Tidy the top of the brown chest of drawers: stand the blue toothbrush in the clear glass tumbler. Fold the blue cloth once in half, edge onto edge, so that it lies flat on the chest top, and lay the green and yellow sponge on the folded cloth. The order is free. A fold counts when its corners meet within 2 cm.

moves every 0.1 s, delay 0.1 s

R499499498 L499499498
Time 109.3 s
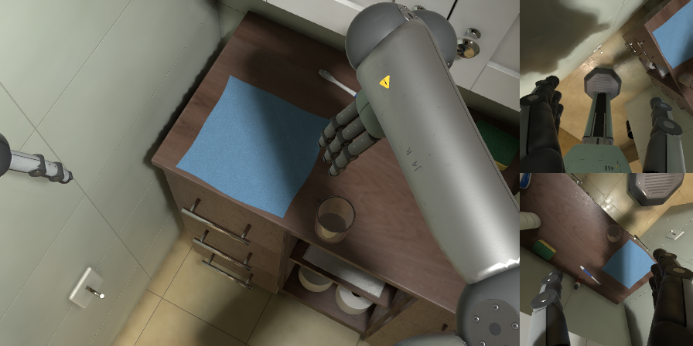C568 R545697341500600500404500471126t500425645i523574647m500574647r477574647e552620264 L420686317500600500595500530126t500576645i523426647m500426647r477426647e386608240

R498499499501499500500t500503500i500496500m500496500r500496500 L502499501501499500500t500496500i500504500m500504500r500504500
R496500500503496500500t500507500i500493500m500493500r500493500 L506500504502498499500t500493500i500508500m500508500r500508500
R494502502505493500500t500510500i500490500m500490500r500490500 L512500510503495499500t500490500i500510500m500510500r500510500e502508514
R492503504508490499500t500511500i500490500m500490500r500490500 L518499517506492498500t500489500i500510500m500510500r500510500e505511518
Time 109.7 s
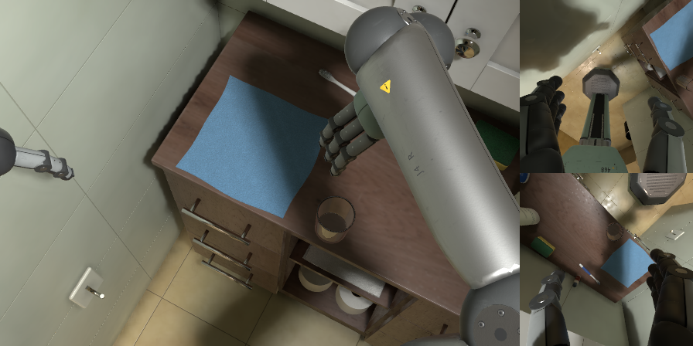C568 R543698341500600504406501466118t500431646i523567647m500567647r477567647e554621263 L423686319501600503594498533118t500569645i523434647m500434647r477434647e386609243

R489503506511486498500t500509499i500490499m500490499r500490499 L525499524508490497500t500490500i500510500m500510500r500510500
R486502507513484498500t500507500i500489500m500489500r500489500 L531499528511487495500t500492500i500511500m500511500r500511500
R484499507514483497500t500506500i500489500m500489500r500489500 L535498531513486494500t500494500i500511500m500511500r500511500
R483496507513483496500t500506500i500490500m500490500r500490500 L536498532514486492500t500494500i500511500m500511500r500511500
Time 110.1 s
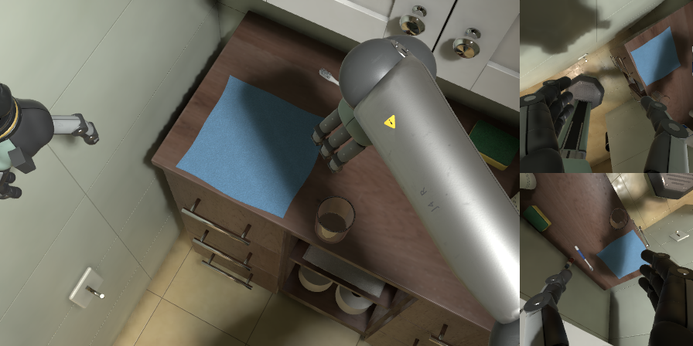C568 R538699345500598522417512446096t500440646i523554647m500554647r477554647e560624257 L436686332505598518586486549096t500559646i523446647m500446647r477446647e390614250

R483494508512484495500t500507500i500496500m500496500r500496500 L537498533516486490500t500494500i500511500m500511500r500511500
R482492509511486494500t500508500i500496500m500496500r500496500 L535498534517486489500t500493499i500504500m500504500r500504500
R482490510509488492500t500504500i500499500m500499500r500499500e494495504 L534498533516487488500t500492499i500504500m500504500r500504500
R482489511506490490500t500505500i500494500m500494500r500494500e490494512 L533498533516488486500t500491500i500504500m500504500r500504500
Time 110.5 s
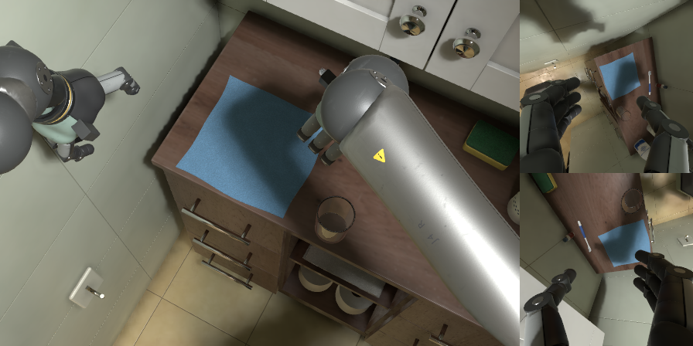C568 R531696350503593537432529433083t500447646i523548647m500548647r477548647e560623255 L452685348514590541571462559080t500552645i523454647m500454647r477454647e393620257

R482488512504491489500t500499499i500499500m500499500r500499500e486494518 L531498533516489485500t500499500i500501500m500501500r500501500
R482488513503493488500t500502499e481493521 L530499534516490484500t500493500i500505500m500505500r500505500
R482487515501494488500t500504500i500499500m500499500r500499500e476490524 L529499533516491483500t500500499i500501500m500501500r500501500
R481488516499494488500t500515500i500494500m500494500r500494500e470489527 L527500533516491482500t500496500
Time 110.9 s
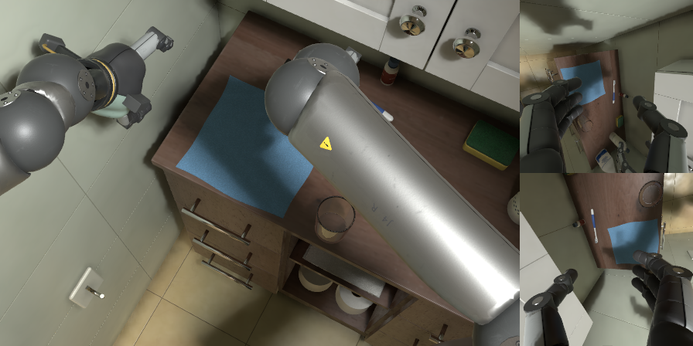C568 R523691357515590542447543427080t500449645i523546647m500546647r477546647e552620263 L466685364525574563549435557071t500547645i523458647m500458647r477458647e394627264

R482490515499495489500t500503500i500501500m500501500r500501500e468490525 L523500530514492484500i500502500m500502500r500502500
R484492514499496490500 L519500526511494486500t500487499i500507499m500507499r500507499
R488493510499497492500 L515499520509496489500t500499500i500500499m500500499r500500499
R491495506499498495500e482498514 L510499513507497492500t500497500i500500499m500500499r500499500
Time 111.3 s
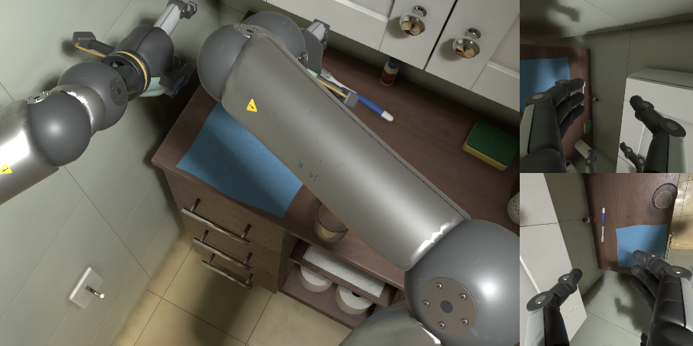C568 R517688364525588541458548423076t500453645i523546647m500546647r477546647e539615271 L475685377531557576529418549061t500541645i523462646m500462646r477462646e397635270

R495497502499499498500t500498500e492502511 L505499505504498496500t500503500i500496500m500496500r500496500
R499498500500500499500e497502507 L502499501
hold
L499499498500500499500
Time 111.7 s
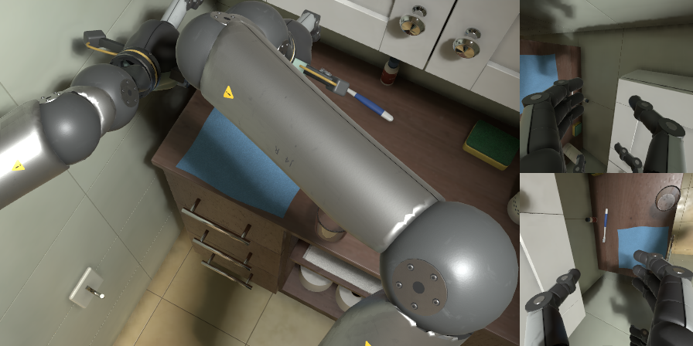C568 R516687365527587540460549422078t500452645i523547647m500547647r477547647e537615274 L476685379532553579525415547067t500543645i523459646m500459646r477458646e398637271

L498499498
hold
hold
R499498498
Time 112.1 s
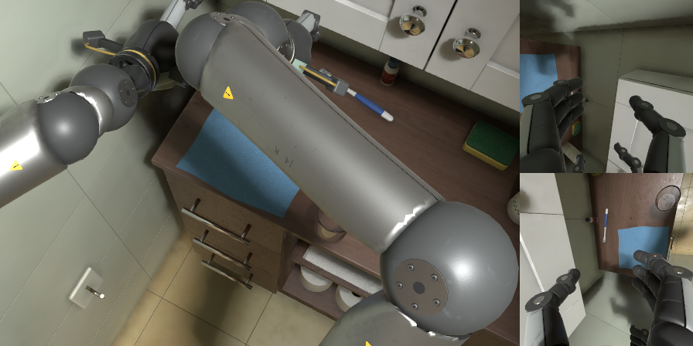C568 R516687365527587541460549422078t500452645i523547647m500547647r477547647e537615274 L476685379532553579524415547067t500544645i523458646m500458646r477458646e397637271

R499498497 L499498497
hold
R499498497 L498498497
hold
hold
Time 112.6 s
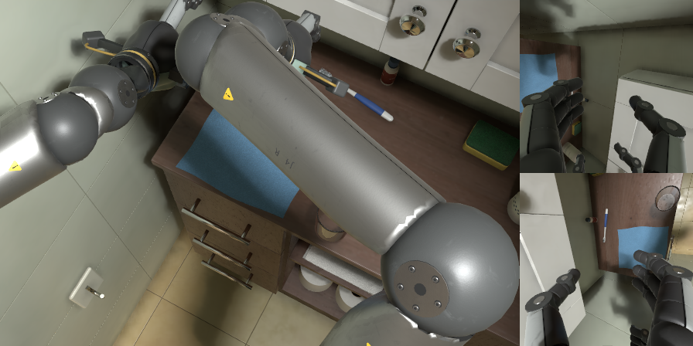C568 R516687364527587541460549422078t500452645i523547647m500547647r477547647e537615273 L476685378532553579524415547067t500544645i523458646m500458646r477458646e397636271

hold
R499502499 L500502498
R499505499e498507503 L500505498e503508500
R499509498e498512502 L499509498e503512500
R499512498e498516501 L499512499e502516500
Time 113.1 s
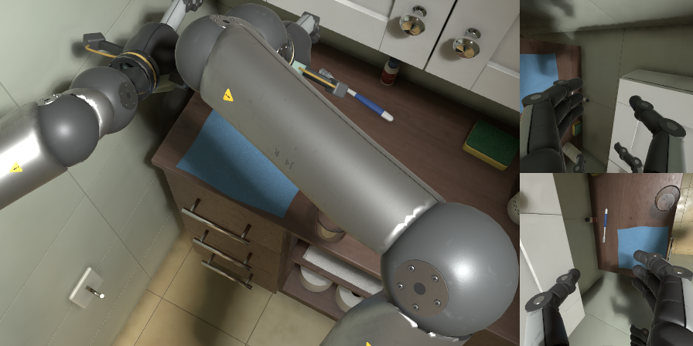C568 R516689364527587540460549422078t500452645i523547647m500547647r477547647e537618274 L476687378532553579524415547067t500544645i523458646m500458646r477458646e397639271

R499515498e499518502 L499515499e502519501
R499519498e499521503 L499520498e502522502
R500522499e499522503 L499523498e501524502
R500526499e500523504 L499526498e501526503
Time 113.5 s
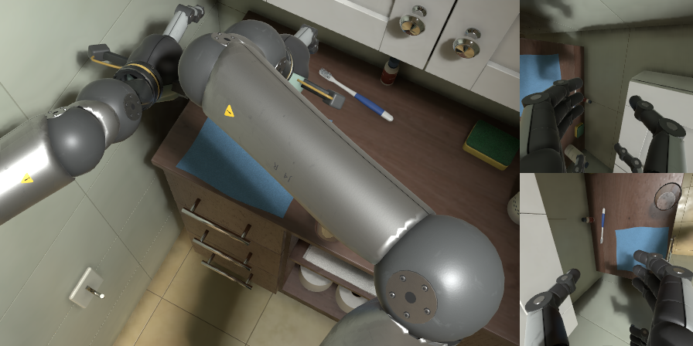C568 R516697364527587541460549422078t500452645i523547647m500547647r477547647e537626274 L476695378532553579524415547067t500544645i523458646m500458646r477458646e397647271

R499523498e500523503 L499523498e501524502
R499520498e499522503 L499520498e502523501
R499519498e499522502 L499518498e502523501
R499519498e499521502 L499519498e502523501
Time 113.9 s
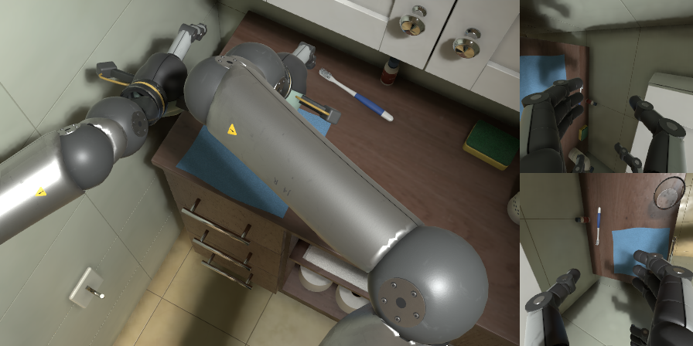C568 R516708364527587540460549422078t500452645i523547647m500547647r477547647e538636274 L476705378532553579524415547067t500544645i523458646m500458646r477458646e397657271

R499519499e499521502 L499520499e502523502
R499519499e498521502 L499519499e502523502
R500520499e499522502 L499519499e502523501
R500519498e499522502 L499518498e502523501
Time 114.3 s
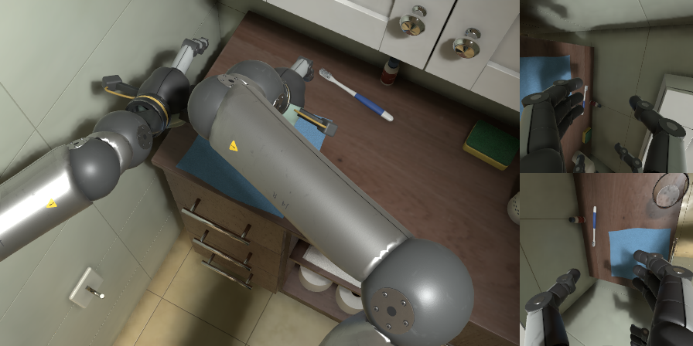C568 R516717364527587540460549422078t500452645i523547647m500547647r477547647e538645274 L476714378532553579524415547067t500544645i523458646m500458646r477458646e397666271

R499520498e499522502 L499520498e502524501
R499520498e499522503 L499521498e502524502
R499520498e499522503 L499521498e502523501
R499519499e499521502 L499519498e502523501
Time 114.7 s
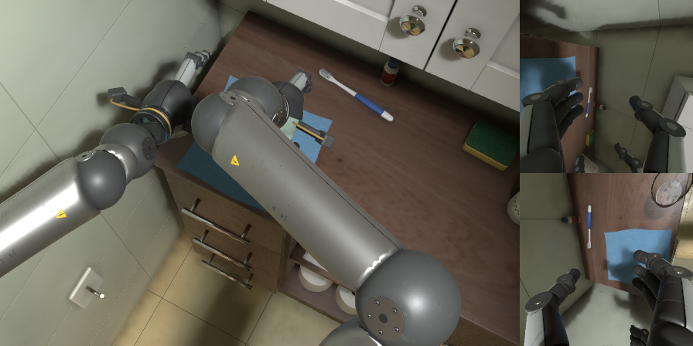C568 R516726364527587541460549422078t500452645i523547647m500547647r477547647e538654274 L476724378532553579524415547067t500544645i523458646m500458646r477458646e397675271

R499520499e499521502 L500519498e502523501
R500519498e499521502 L499519499e502523501
R500520498e499522502 L499520499e502523501
R499521499e499522502 L499521498e502524502
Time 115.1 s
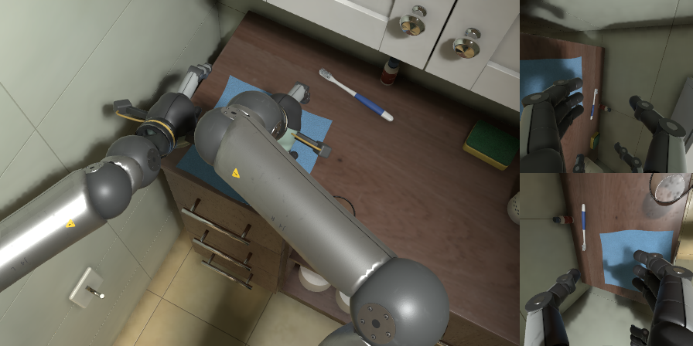C568 R516735364527587541460549422078t500452645i523547647m500547647r477547647e538663274 L476733378532553579524415547067t500544645i523458646m500458646r477458646e397684271

R499519499e499521502 L500519498e502523501
R499518498e499521502 L499519499e502522501
R499519498e499522502 L499519498e502523501
R499521499e499522503 L499521498e501524502
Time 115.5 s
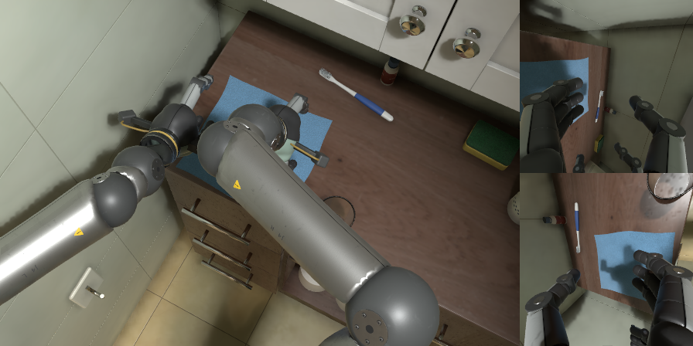C568 R516744364527587541460549422078t500452645i523547647m500547647r477547647e538673274 L476742378532553579524415547067t500544645i523458646m500458646r477458646e397693271

R500520499e499521503 L499520499e501523502
R500518499e499520502 L499518499e502522501
R499517498e499521502 L500517498e502522501
R499519498e499522502 L500519498e502523501
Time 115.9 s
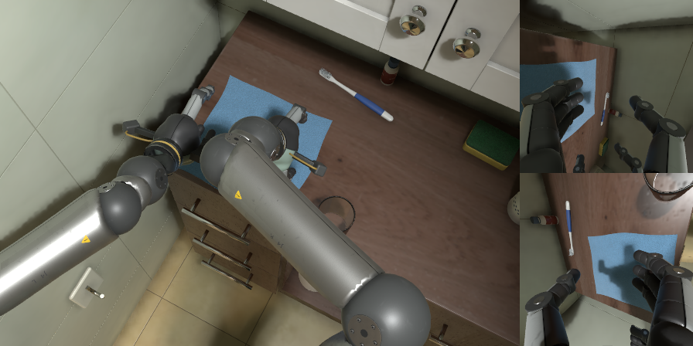C568 R516753364527587540460549422078t500452645i523547647m500547647r477547647e538681274 L476751378532553579524415547067t500544645i523458646m500458646r477458646e397702271

R499520499e499522502 L499520499e502523501
R500520499e499522502 L499521499e502523501
R500518499e498521501 L499518499e502522501
R499515498e498520500 L499515498e502521500
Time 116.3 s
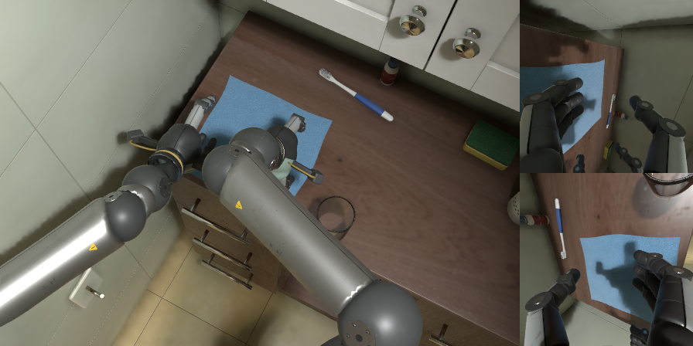C568 R516762364527587540460549422078t500452645i523547647m500547647r477547647e537691274 L476760378532553579524415547067t500544645i523458646m500458646r477458646e397712271

R499511498e498516501 L499510498e502517500
R499507499e498511502 L499507498e502512501
hold
hold
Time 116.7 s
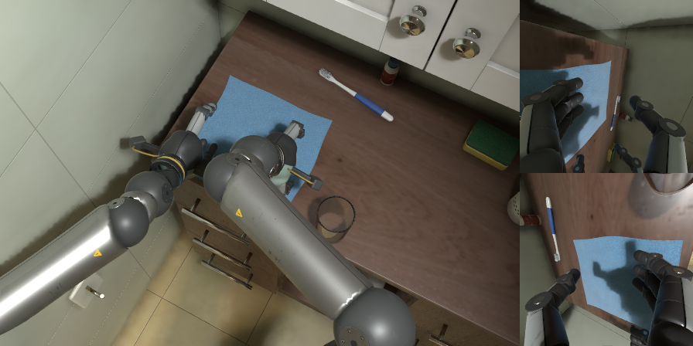C568 R516767364527587541460549422078t500452645i523547647m500547647r477547647e537695274 L476764378532553579524415547067t500544645i523458646m500458646r477458646e397716271

R500501498 L499501499
R500507497501499501500 L500508499
R500514497502499502500 L500515499499501501500
R500520498502499503500 L500520498
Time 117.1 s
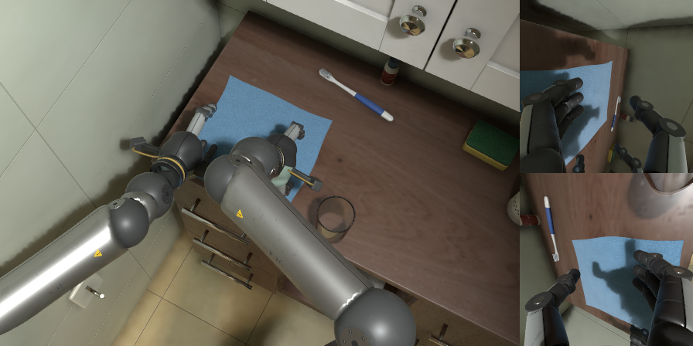C568 R516769364526587542460549422078t500452645i523547647m500547647r477547647e540697273 L476767378532553578524415547067t500544645i523458646m500458646r477458646e397717272

R499521498502498502500 L499521498499501500500
R499516498502499501500 L499517499
R498510498 L498510499
R496504496 L496504497499499501500
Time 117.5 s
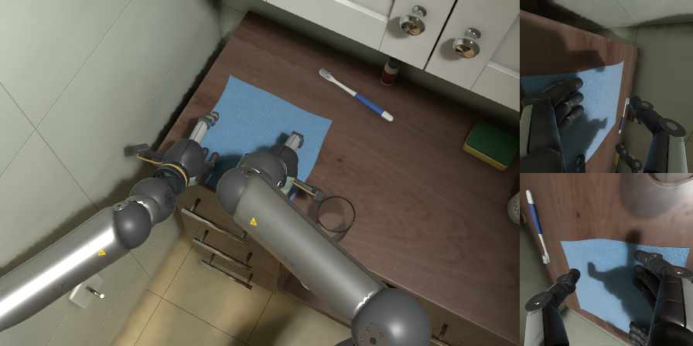C568 R516777364523587544460550423077t500452645i523546647m500546647r477546647e544699274 L476774378533554577525416548067t500544645i523458646m500459646r477459646e396720273

R493503494 L493503496497498503500
R488502492i500503500 L489503494495498505500r500496500
R484502489500499501500i500504500m500504500r500504500 L486502492494497506500m500498501r500495501
R482502487i500505500 L484501491494497506500i500499501m500497501
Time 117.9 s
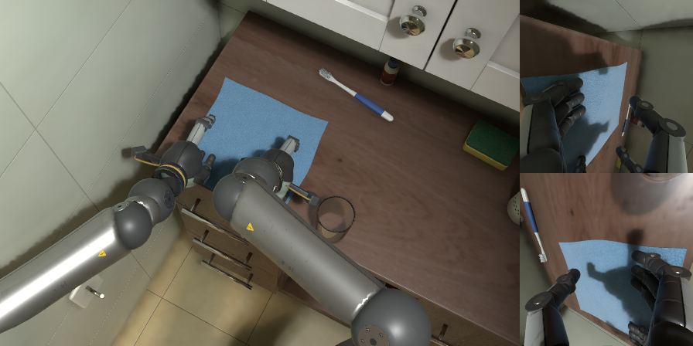C568 R512777361523587544460550423075t500451645i523544647m500544647r477544647e543699274 L473775376528560575528420553066t500544645i523459646m500460646r477462646e397718272

R482502487i500506500m500505500r500505500 L484501491494497506500r500494501
R486502489m500506500 L487502493495498505500m500497500r500493500
R490501492i500507500r500505500 L491501495496498504500m500497500
R494499496i500508500m500506500 L494498497498499503500m500497500r500492500
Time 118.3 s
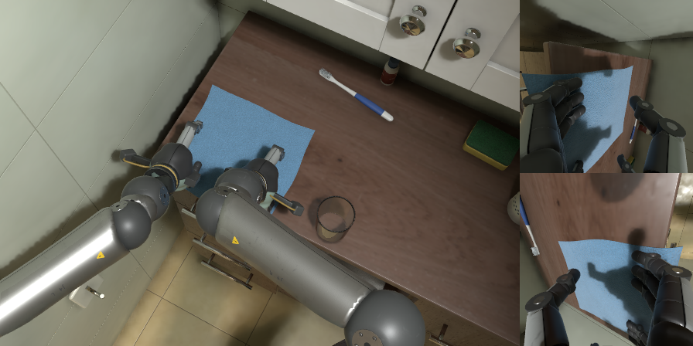C568 R505777357522587545460550423076t500451645i523544646m500545647r477545647e540697274 L467775373521567571531427560067t500544645i523457647m500459647r477461647e398716271

R497496497501500500500m500506500r500505500 L497495497m500497500r500491500
R497491494502500500500 L496491495500499501500
R496488488503499500500m500502500r500501500 L494488491m500501499
R492489480506498499500i500499500m500498500r500498500 L490490483501498502500r500501500
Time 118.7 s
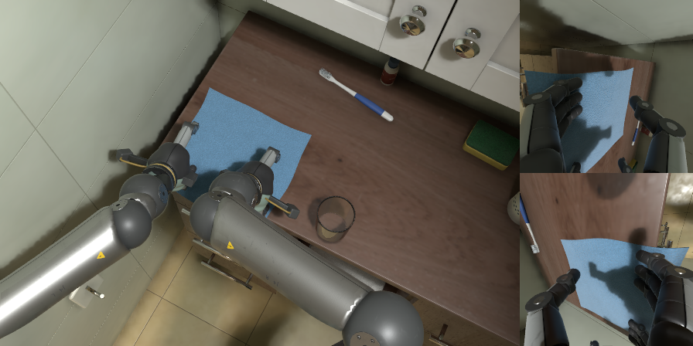C568 R504775355522586546460551424081t500451645i523551647m500550647r477550647e541696271 L466773372519569570532428562070t500544645i523458647m500456647r477454647e397714269

R489492473509498498500i500496500m500497500r500497500 L486495477501497504500r500504500
R488495469510498498500m500497500 L484500475501496504500r500505500
R489499470509498498500 L484503476501496503500e493488490
R491500477507499498500 L488503482501497503500e495491492
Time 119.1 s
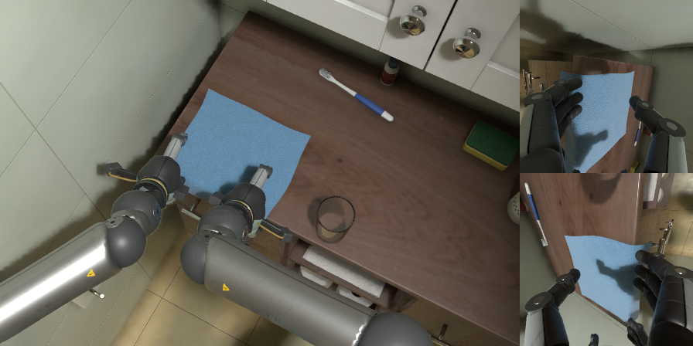C568 R500772344522579557464561430079t500452645i523548647m500548647r477548647e542693263 L460772363512568572532429562068t500543645i523458647m500458646r477457647e393707264

R493500485504499499500 L492502488e498495496
R496500493502500500500 L496501494e499498499
Le501501501
hold
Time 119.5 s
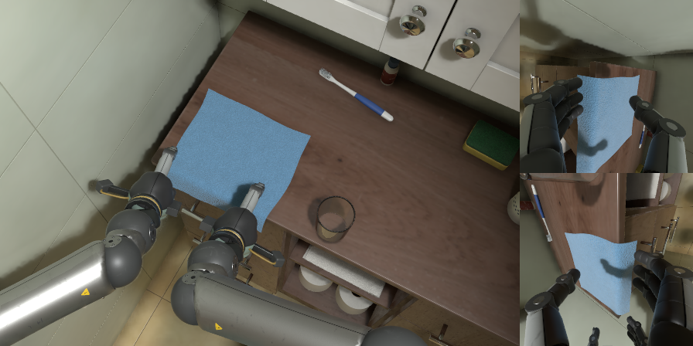C568 R497773339523575562465566433079t500452645i523548647m500548647r477547647e541692262 L457773358509568573533429562068t500543645i523458647m500458646r477458647e392706263

hold
R499507499t500498500i500501500m500501500r500501500 L500507498t500502500i500499499m500498500r500499500
R499517500 L501517499r500498500
R500528502499500500500e502511523 L502528501
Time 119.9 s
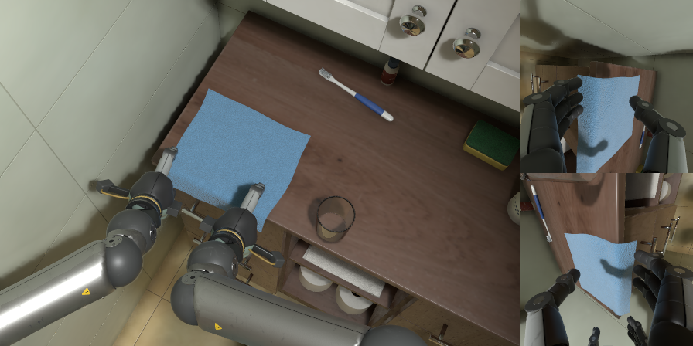C568 R497775339523575562465565433079t500451645i523548647m500548647r477547647e541692264 L457775358509568573533429562069t500544645i523457647m500457646r477457647e392708264

R502534504499500501500e507520533 L503533503i500499500r500499500
R504530509499500501500e507520530 L506530508
R506520513 L507521512
R508510514 L507510513
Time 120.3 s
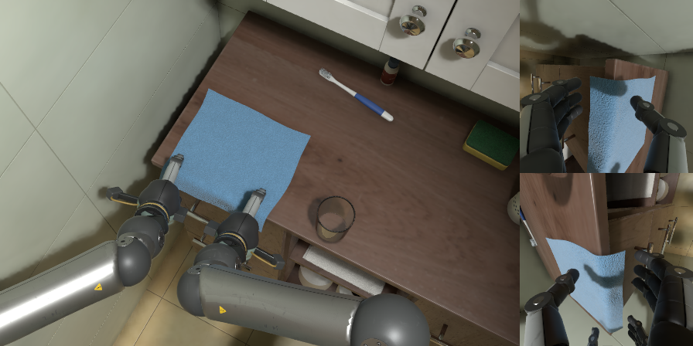C568 R499788343522577560464564432081t500450645i523548647m500548647r477548647e543700275 L459788362509568572533429563071t500545645i523456646m500456646r477456647e396714270

R508502514 L506502512
R505496510 L505495509
R502492505 L503492505
R500486501 L500486500
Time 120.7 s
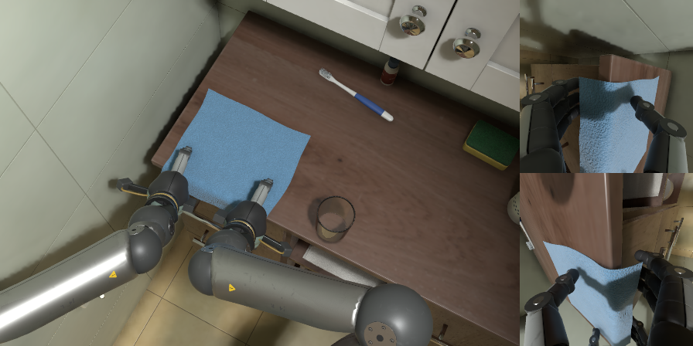C568 R502789348522577560464564432081t500450645i523548647m500548647r477548647e545701276 L462789367509568572533429563071t500545645i523456646m500456646r477456647e399717271

R499482497 L499483497
R498480496 L498481497
R498481497 L498480498
R499485498 L499484498
